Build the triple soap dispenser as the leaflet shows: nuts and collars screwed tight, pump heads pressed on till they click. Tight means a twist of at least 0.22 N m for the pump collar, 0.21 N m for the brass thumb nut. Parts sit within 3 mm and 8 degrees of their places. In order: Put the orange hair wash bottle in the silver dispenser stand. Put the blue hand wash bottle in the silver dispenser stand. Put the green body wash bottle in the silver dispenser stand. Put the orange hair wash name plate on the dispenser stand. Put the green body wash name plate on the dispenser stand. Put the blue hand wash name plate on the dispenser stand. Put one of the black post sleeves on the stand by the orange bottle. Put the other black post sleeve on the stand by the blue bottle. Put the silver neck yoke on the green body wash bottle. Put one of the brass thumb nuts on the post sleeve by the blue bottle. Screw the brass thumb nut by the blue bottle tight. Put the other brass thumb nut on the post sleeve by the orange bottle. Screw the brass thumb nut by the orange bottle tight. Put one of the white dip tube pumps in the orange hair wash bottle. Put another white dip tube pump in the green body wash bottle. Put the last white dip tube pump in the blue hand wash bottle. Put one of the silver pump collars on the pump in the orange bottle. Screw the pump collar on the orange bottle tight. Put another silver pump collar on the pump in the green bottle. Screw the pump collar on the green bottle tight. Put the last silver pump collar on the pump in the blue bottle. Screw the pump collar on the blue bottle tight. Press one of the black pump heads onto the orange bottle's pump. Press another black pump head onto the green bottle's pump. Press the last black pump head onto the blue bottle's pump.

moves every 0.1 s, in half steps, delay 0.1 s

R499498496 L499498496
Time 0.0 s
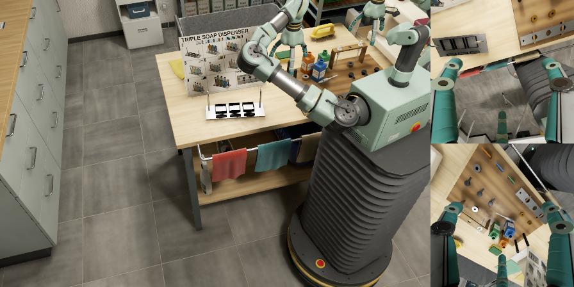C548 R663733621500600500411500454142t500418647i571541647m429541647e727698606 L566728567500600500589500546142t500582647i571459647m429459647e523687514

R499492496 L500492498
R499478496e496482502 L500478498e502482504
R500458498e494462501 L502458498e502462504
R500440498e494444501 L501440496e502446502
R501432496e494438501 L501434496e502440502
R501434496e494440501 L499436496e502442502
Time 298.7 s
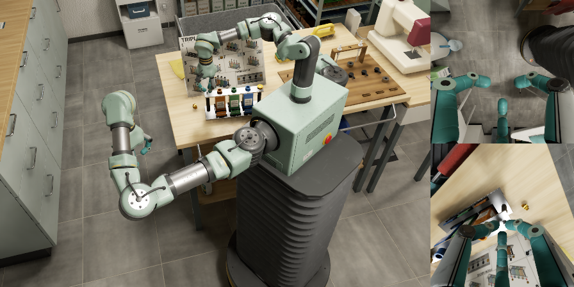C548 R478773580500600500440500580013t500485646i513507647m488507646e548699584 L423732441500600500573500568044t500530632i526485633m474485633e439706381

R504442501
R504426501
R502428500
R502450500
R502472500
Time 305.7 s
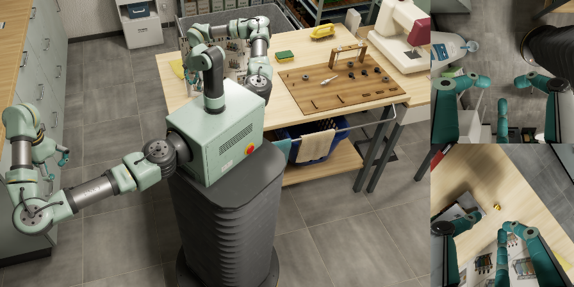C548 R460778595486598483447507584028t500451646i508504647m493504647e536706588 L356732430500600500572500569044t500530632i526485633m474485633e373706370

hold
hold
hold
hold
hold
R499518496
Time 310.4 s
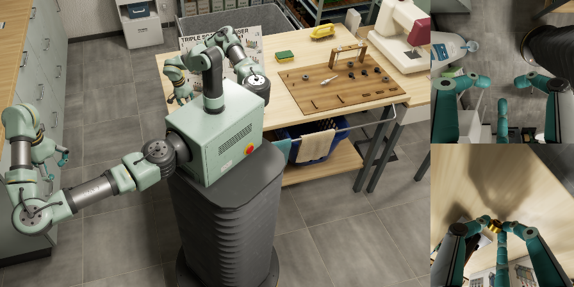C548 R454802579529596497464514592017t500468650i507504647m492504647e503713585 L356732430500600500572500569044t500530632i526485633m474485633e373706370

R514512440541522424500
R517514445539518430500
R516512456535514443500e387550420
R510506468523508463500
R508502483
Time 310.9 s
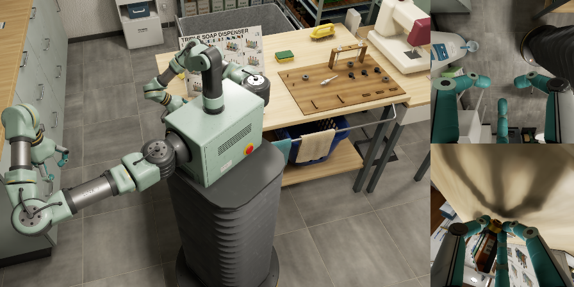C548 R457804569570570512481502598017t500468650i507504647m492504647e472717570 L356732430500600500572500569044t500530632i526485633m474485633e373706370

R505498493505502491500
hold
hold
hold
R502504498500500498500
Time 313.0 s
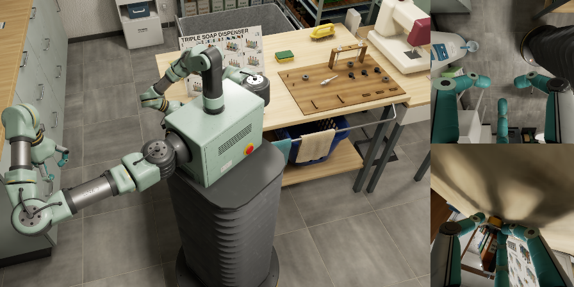C548 R457806567576563514483500598027t500455649i503504643m488506648e467724565 L356732430500600500572500569044t500530632i526485633m474485633e373706370

hold
Ri508504504
Ri509504504
R504502501i509503504
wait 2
R503494508i509503504
R502482512
R502464512499500504500i509503504
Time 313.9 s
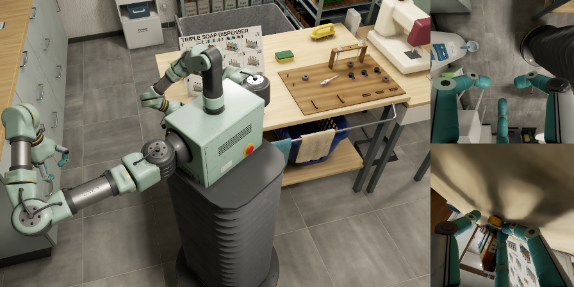C548 R458806567576563514483500598031t500449649i506505644m489505648e467724565 L356732430500600500572500569044t500530632i526485633m474485633e373706370

R503452506496500515500i508504504
R506454497492498535500t500502499i503502501m500501500
R511466489487498558500t500504498i499500499m499501499
R512476484484498577500
R514480480481498587500t500503499i498499499
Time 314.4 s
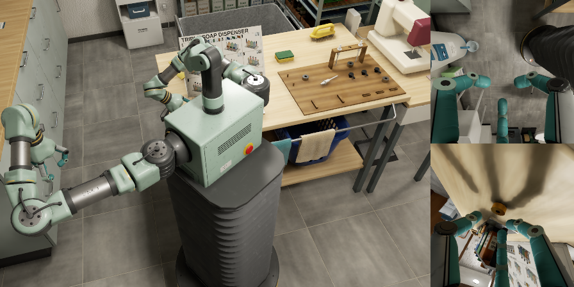C548 R458800567562577512481500598034t500452648i513508647m489505647e476716573 L356732430500600500572500569044t500530632i526485633m474485633e373706370

R512482480481498591500m499501500
R510486481481498589500e692530554
R508494483485498574500
R506502485489498556500t500501500
R505504491494498533500
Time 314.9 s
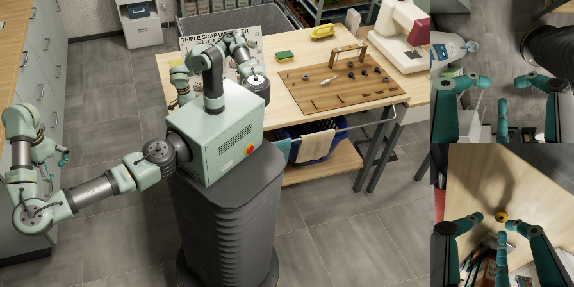C548 R458799564511599502479501598033t500454647i512507647m488506647e511718587 L356732430500600500572500569044t500530632i526485633m474485633e373706370

hold
R502500498
hold
hold
hold
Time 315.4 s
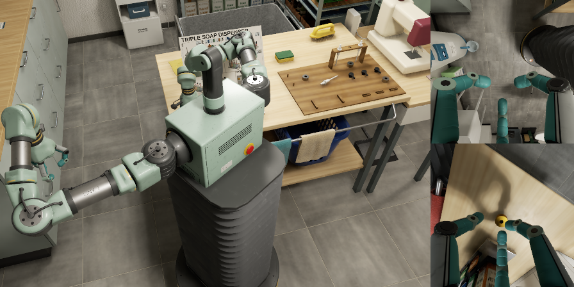C548 R457799563500600500478500598033t500455647i512507647m488506647e520721588 L356732430500600500572500569044t500530632i526485633m474485633e373706370

hold
hold
R504500499
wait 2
Rt500516500i513507500m487508500
hold
Rt500513499
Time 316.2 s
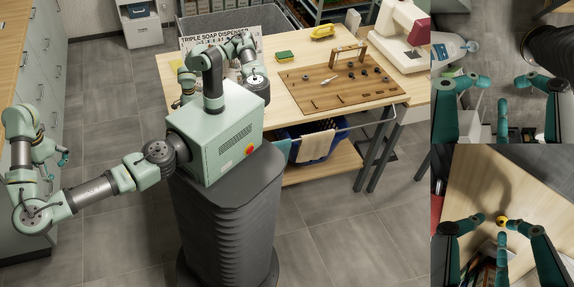C548 R458800563501600500478500598035t500462648i517510647m483509647e520721588 L356732430500600500572500569044t500530632i526485633m474485633e373706370

Rt500505499
R502498502
hold
hold
hold
R502512498
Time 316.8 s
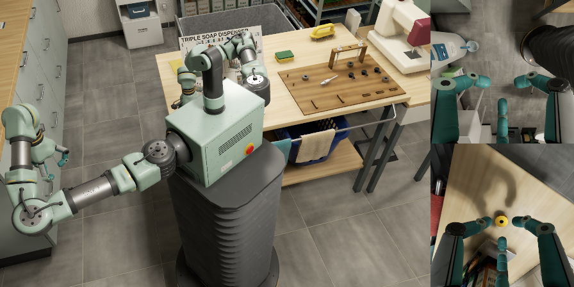C548 R458800563501600500478500598042t500471647i525514647m475514647e520721588 L356732430500600500572500569044t500530632i526485633m474485633e373706370

R501528496
R503538496
R504540498
R504528499
hold
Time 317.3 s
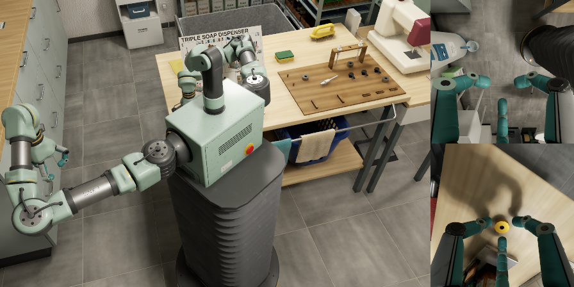C548 R458805563501600500478500598042t500471647i525514647m475514647e520724587 L356732430500600500572500569044t500530632i526485633m474485633e373706370

hold
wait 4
R500498500
hold
hold
R502496500
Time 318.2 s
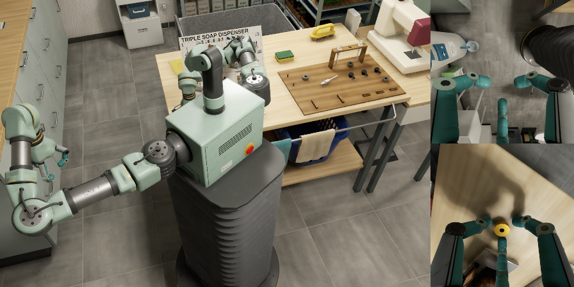C548 R458807563501600500478500598042t500471647i525514647m475514647e519725587 L356732430500600500572500569044t500530632i526485633m474485633e373706370

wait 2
Rt500508500i492496500m508495500
Rt500512500i489494500m511494500
Rt500512500i489494500m511494500
R504496499t500503499i496497498m505498498
R504480499t500506496i491495494m510494494
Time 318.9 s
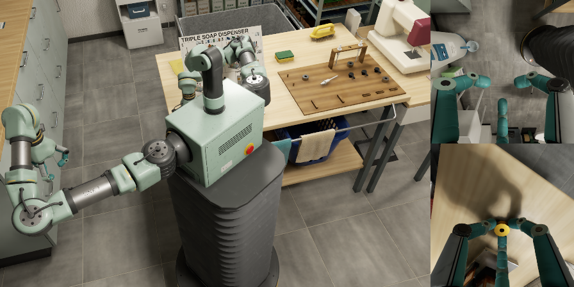C548 R457807563501600500478500598024t500480647i517510647m483510648e519725587 L356732430500600500572500569044t500530632i526485633m474485633e373706370

R504462499t500512493i483490489m517490489
R504448501t500516492i480489488m519488488
R504442501t500515493i481490490
R504442503500498502500i482491490m519489489
R506440503498496500500
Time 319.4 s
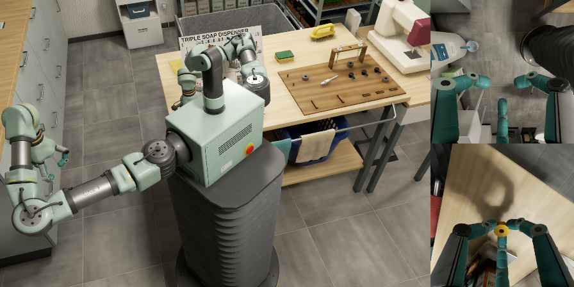C548 R458800563500600500478500598021t500481645i516508645m484509646e520721588 L356732430500600500572500569044t500530632i526485633m474485633e373706370

R509432505500494500500
R513426508500490500500
R518428512500486500500
R520434514500484500500
R524438515500480500500
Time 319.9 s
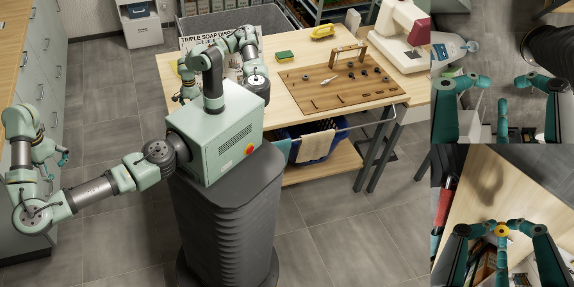C548 R459788564500600500474500596021t500481645i516508645m484509646e524713588 L356732430500600500572500569044t500530632i526485633m474485633e373706370

R529440519500476500500
R529446521500474500500
R529452522500476500500
R529456524500474500500
R532458528500470500500i482492490m519488488
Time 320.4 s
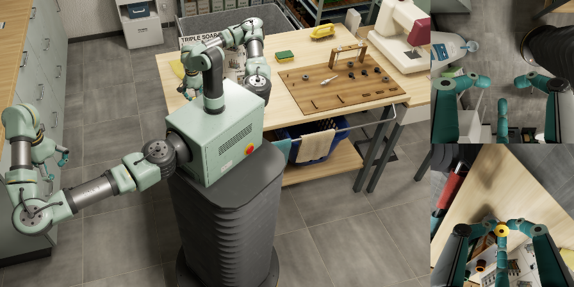C548 R464777568500600500459500591021t500481645i516508645m484509646e530705588 L356732430500600500572500569044t500530632i526485633m474485633e373706370

R534462530500466500500
R536468530500464500500
R536472532500464500500
R536478532500464500500
R536484532500464500500
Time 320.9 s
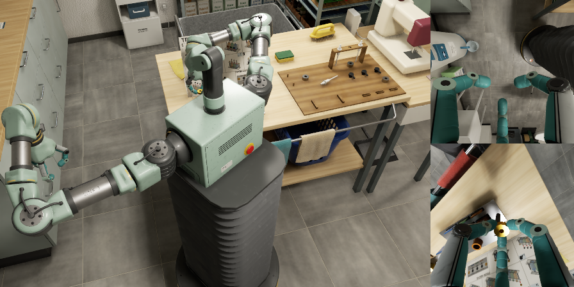C548 R470770573500600500440500580021t500481645i515509645m484509646e539701587 L356732430500600500572500569044t500530632i526485633m474485633e373706370

R534494532500466500500
R530512526500470500500
R523526521500478500500
R516526514500486500500
R509516507
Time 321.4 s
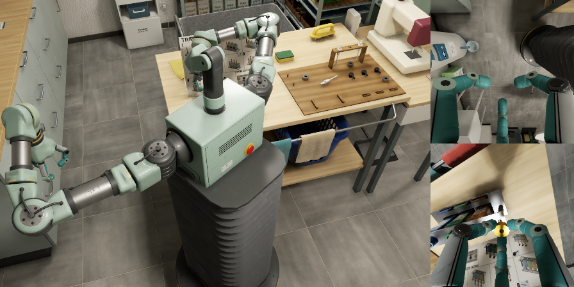C548 R476770579500600500424500565021t500481645i515509645m484509646e545700586 L356732430500600500572500569044t500530632i526485633m474485633e373706370

hold
hold
hold
R504508499i483493491
R504516501502500500500
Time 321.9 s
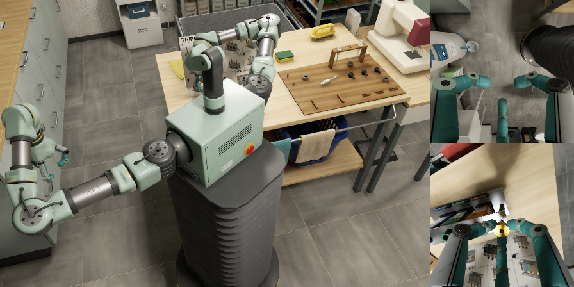C548 R476773580500600500422500563021t500481645i515509645m484509646e546701586 L356732430500600500572500569044t500530632i526485633m474485633e373706370

R504522501
R502522500
hold
hold
hold
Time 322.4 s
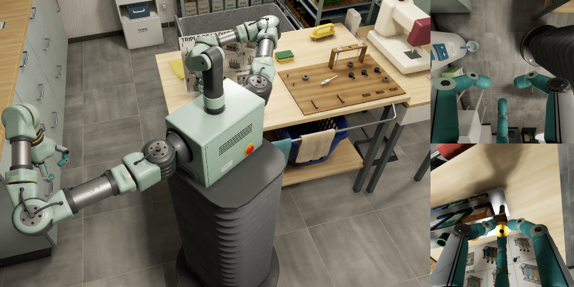C548 R477776580500600500422500563021t500481645i515509645m484509646e546703586 L356732430500600500572500569044t500530632i526485633m474485633e373706370

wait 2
R502500502
R502502502500506500500
R502502502500528500500
R502502502500558500500
R502500502500594502500
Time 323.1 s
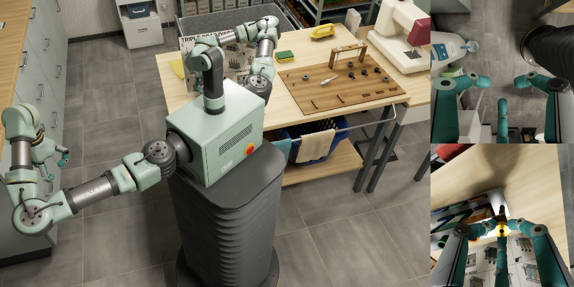C548 R477777580500600500427500568021t500481645i516508646m484509646e545704586 L356732430500600500572500569044t500530632i526485633m474485633e373706370

R502500502500620502500
R502500504500636502500
R502500504500644500500
R502502504500646500500
R502502504500648500500
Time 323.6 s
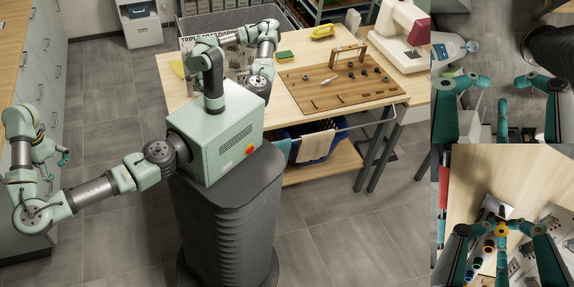C548 R477777581500600500500500600021t500481646i516508645m484509646e546707586 L356732430500600500572500569044t500530632i526485633m474485633e373706370

R502502504500648502500
R502500502500648502500
R502502502500648502500
R502502502500648500500
R504502501500648500500
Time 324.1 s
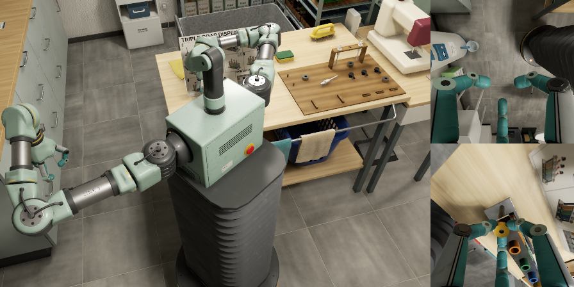C548 R477777581500600500583500555021t500481645i515509645m483509646e547711586 L356732430500600500572500569044t500530632i526485633m474485633e373706370

R504500499500648500500
R504500499500648500500
R504500499500648500500
R504500499500648500500
R504500499500648500500
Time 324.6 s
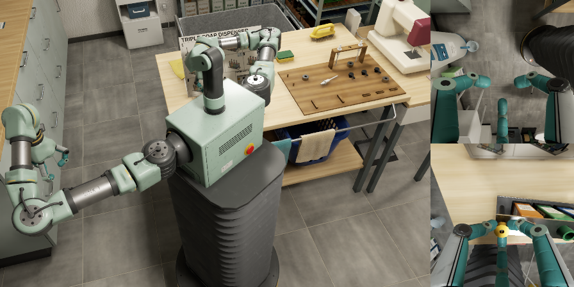C548 R477777581500600500592500460021t500482645i515509645m483509646e547716586 L356732430500600500572500569044t500530632i526485633m474485633e373706370

R504500499500648500500e496520499
R502500498500648500500
R502500498500648500500
R502502498500648500500
R500502498500646500500
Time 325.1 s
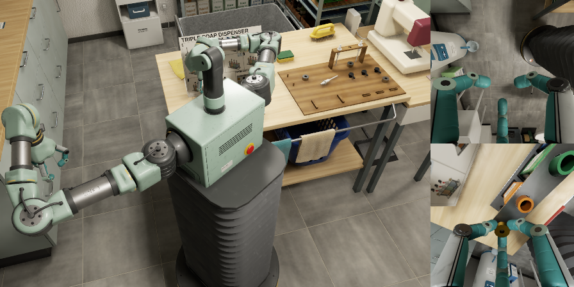C548 R477777580500600500516500401021t500482645i515509646m484510646e548720585 L356732430500600500572500569044t500530632i526485633m474485633e373706370

R500500498500646500500
R498500500500646500500
R498500500500648500500
R500500500500648500500
R500500500500648500500
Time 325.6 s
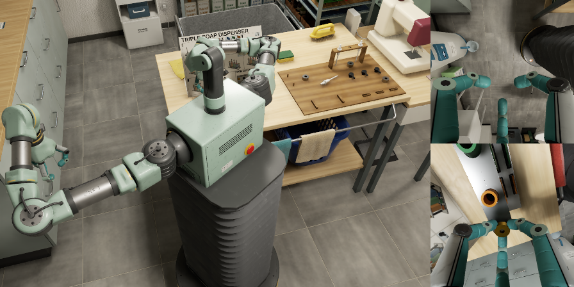C548 R477777580500600500427500432021t500482645i516509646m484510646e547725585 L356732430500600500572500569044t500530632i526485633m474485633e373706370

R500500502500646500500
R500500502500644500500t499513493i481494491m518487488
R500500502500632502500
R500500502500612502500
R500500502500576502500
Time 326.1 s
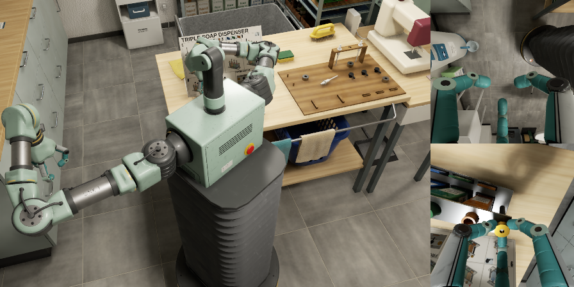C548 R477777580500600500402500521021t500481645i516509646m484509645e546732584 L356732430500600500572500569044t500530632i526485633m474485633e373706370

R500500502500542500500
R500500502500518500500
hold
hold
hold
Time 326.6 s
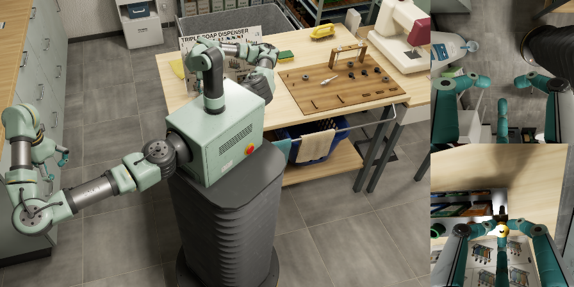C548 R477777580500600500411500545021t500481645i516508645m484509645e545734583 L356732430500600500572500569044t500530632i526485633m474485633e373706370

Rt500511495i486496494m514491492
R500500502500494500500t500504499i495499499m505497498
R500500502500470500500t500499500i501500500m499500500
R502500502500442500500t500498500i502501500m498501500
R502500502500408500500t500497500i503502500m498502500
R504498499500382500500m498502500
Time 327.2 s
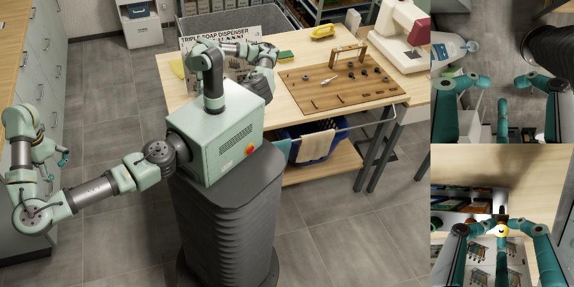C548 R476777580500600500404500529026t500478646i518509646m482509646e545733584 L356732430500600500572500569044t500530632i526485633m474485633e373706370

R504496499500366502500t500499499
R504496499500360502500t500499500i502502500m498501500
R504496499500358500500i503502500m498502500
R504496499500358500500
R502498500500358500500t500499500
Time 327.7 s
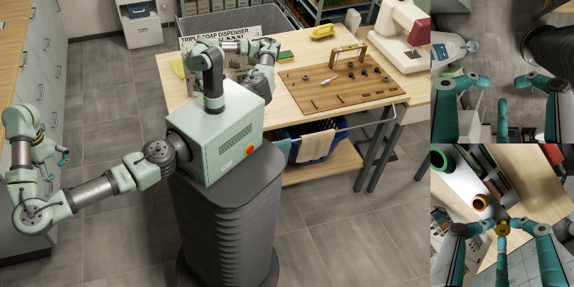C548 R477777581500600500417500443032t500476646i521512646m479512646e547727585 L356732430500600500572500569044t500530632i526485633m474485633e373706370

R502498500500358500500t500499501m499501501
R502498500500358500500
R502498500500356500500t500499501
R502498498500356500500t500499500m499500500
R502496500500356502500
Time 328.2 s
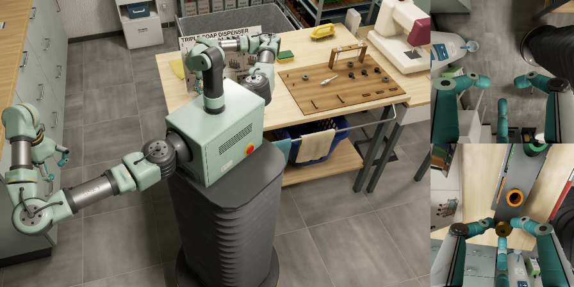C548 R477777581500600500499500400035t500475647i522512646m478513647e547722585 L356732430500600500572500569044t500530632i526485633m474485633e373706370

R504496498500358500500
R504498498500358500500
R502498498500358500500
R502498500500356500500
R502498500500356500500
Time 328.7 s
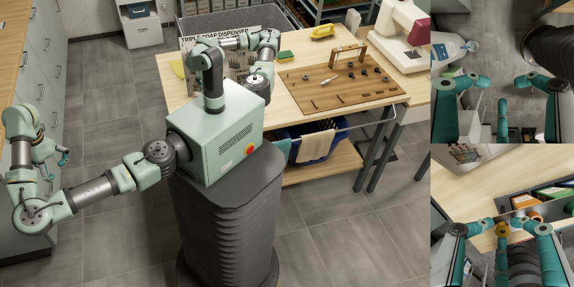C548 R477777581500600500582500442036t500474647i522512646m477513647e547717586 L356732430500600500572500569044t500530632i526485633m474485633e373706370

R504498499500356502500
R504498499500358502500
R504496499500358502500
R504496499500358500500
R502496498500356500500
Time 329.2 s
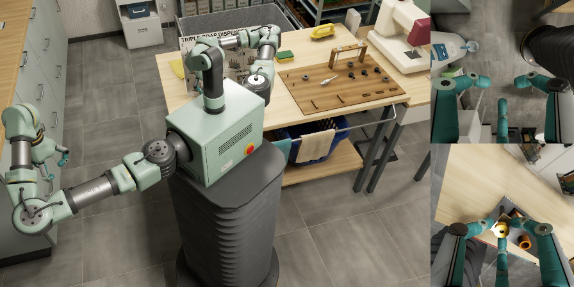C548 R477777581500600500594500535036t500474647i522512646m477513647e547713586 L356732430500600500572500569044t500530632i526485633m474485633e373706370

R502498500500356500500
R502498500500356500500e494474501
R502498500500358500500
R504496498500360500500
R502496498500372500500
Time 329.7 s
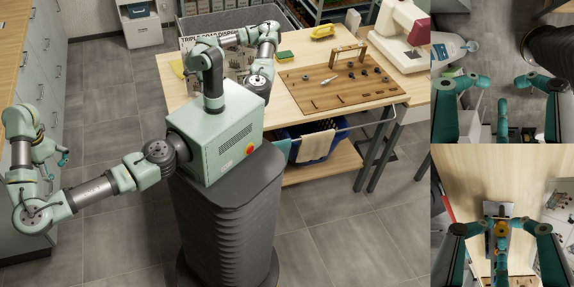C548 R477777581500600500525500597036t500474647i522512646m477513647e547709586 L356732430500600500572500569044t500530632i526485633m474485633e373706370

R502496500500392500500
R502498500500426500500
R502498500
R502498500
hold
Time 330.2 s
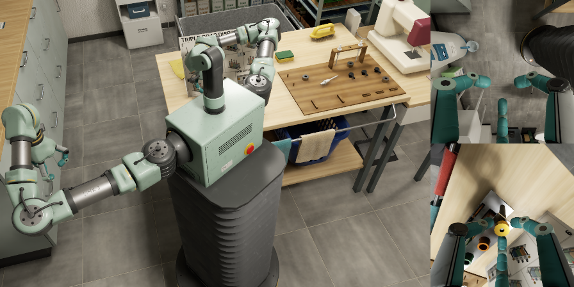C548 R477777581500600500467500594036t500474647i522512646m477513647e546706586 L356732430500600500572500569044t500530632i526485633m474485633e373706370

hold
hold
Rt500504500i497499500m504498500
Rt500511500i491495500m510495500
Rt500504499i495497499m505497498
R502498498500506502500t500501500i499499500m502499500
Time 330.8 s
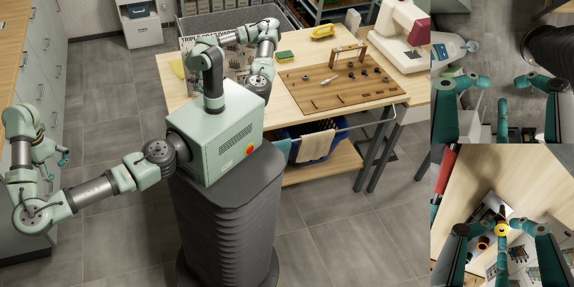C548 R477777581500600500466500594026t500479647i518511647m482510647e546706586 L356732430500600500572500569044t500530632i526485633m474485633e373706370

R502498498500528502500t500503499i498499499m501499499
R502498498500556502500t500510497i491494496m509495497
R502498500500590500500t500515494i483490492m517490492
R502498500500616500500t500513495i485492493m515491493
R500496500500632500500
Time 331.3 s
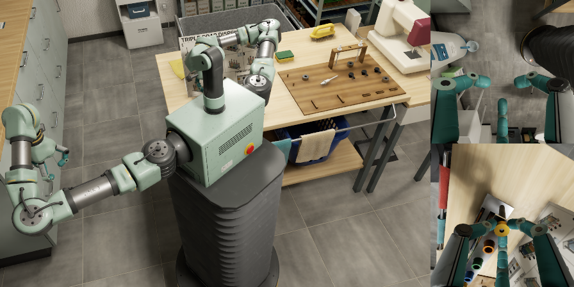C548 R477777581500600500497500600021t500481647i517509646m485510646e547707586 L356732430500600500572500569044t500530632i526485633m474485633e373706370

R502498498500640500500m513490493
R502498498500642500500t500513494i485493492m514490492
R502498498500642500500t500514493i483491491m516488490
R502498500500644500500t500515492i481490489m518487488
R502498500500644500500t500516492i481489489m519486488
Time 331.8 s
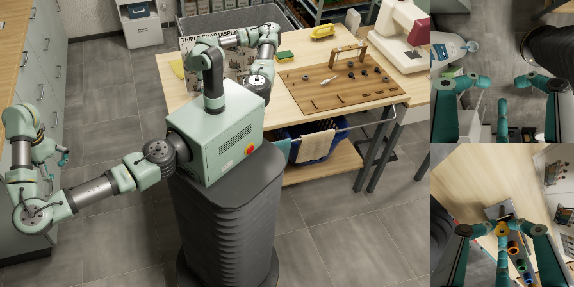C548 R477777581500600500579500562021t500482646i516510646m485510646e547711586 L356732430500600500572500569044t500530632i526485633m474485633e373706370

R502498500500644502500
R502498498500644502500e502514500
R502498498500644500500
R502498500500644500500
R502498500500644500500
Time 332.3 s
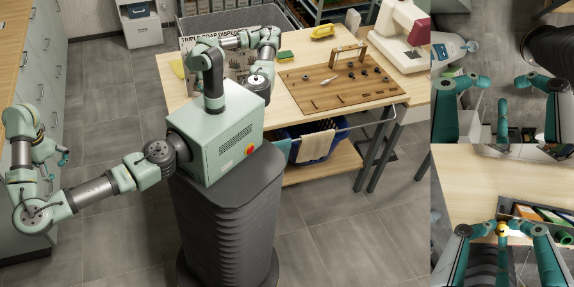C548 R477777580500600500595500470021t500482646i516510646m485510646e547715586 L356732430500600500572500569044t500530632i526485633m474485633e373706370

R502498500500642500500
R502496500500642500500
R502496500500644500500
R502496500500644500500
R502498500500644500500
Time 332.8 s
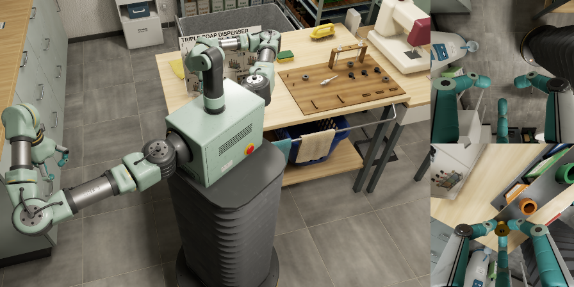C548 R477777580500600500529500404021t500482646i516510646m485510646e547719586 L356732430500600500572500569044t500530632i526485633m474485633e373706370

R502498500500644500500
R502498502500644502500m518485488
R502498500500644500500
R502498500500644500500
R502498500500642500500
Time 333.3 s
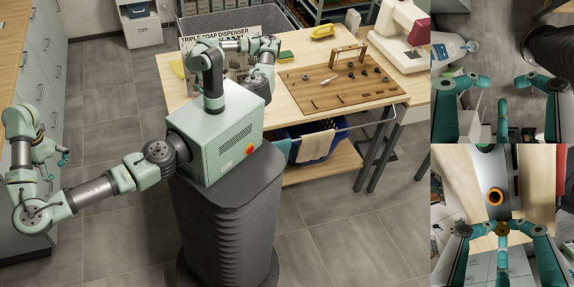C548 R477777580500600500438500422021t500482646i516510646m485510646e547724585 L356732430500600500572500569044t500530632i526485633m474485633e373706370

R500496500500642500500
R500496500500644500500
R502498500500642502500
R502498502500628502500
R502498502500608502500
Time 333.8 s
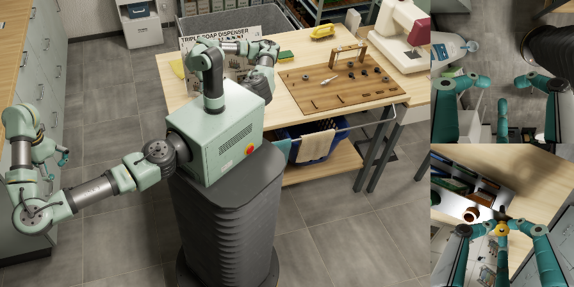C548 R477777580500600500400500506021t500481646i516509646m486510646e546730584 L356732430500600500572500569044t500530632i526485633m474485633e373706370

R502498502500574500500t500513494i483492491m514486490
R502498502500542500500t500511495i486494493m511487492
Rt500513494i484493492m513486490
Rt500515493i483491491m515486489
Rt500517492i481490489m517486488
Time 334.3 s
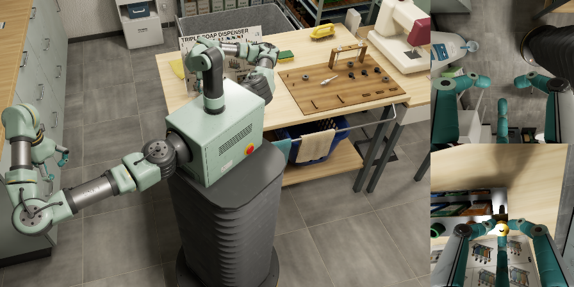C548 R476777581500600500411500546021t500480647i516510646m485508646e545733584 L356732430500600500572500569044t500530632i526485633m474485633e373706370

hold
Rt500513495i486492493m513489492
R502496500t500504499i495497498m505496498
R502496500500494500500t500499500i501500500m499500500
R502498500500470500500t500498500i502501500m498501500
R504498499500442500500t500497499i503502499m497502499
R504498499500408500500t500496499i503502499m497502499
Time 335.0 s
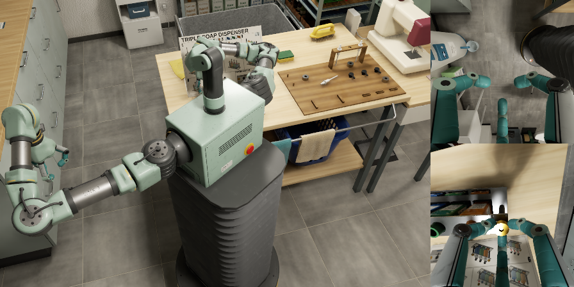C548 R476777581500600500410500543025t500478647i517510646m484509646e545733584 L356732430500600500572500569044t500530632i526485633m474485633e373706370

R504498498500382500500t500496499i505502500m495503500
R504498498500366500500
R504498498500360500500t500499500m497502501
R502498498500358500500m498501501
R502498498500358500500
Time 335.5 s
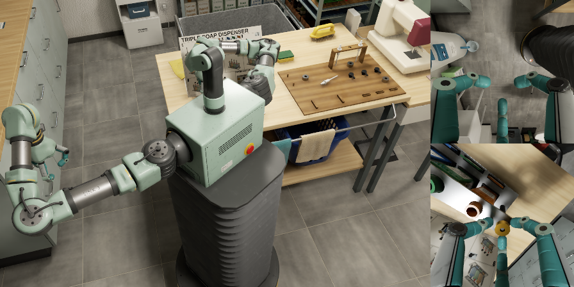C548 R477777581500600500405500470035t500473646i522513646m479512646e546728585 L356732430500600500572500569044t500530632i526485633m474485633e373706370

R502498498500356500500
R504498499500356500500
R504498499500356500500
R502498502500356500500
R502498500500356500500
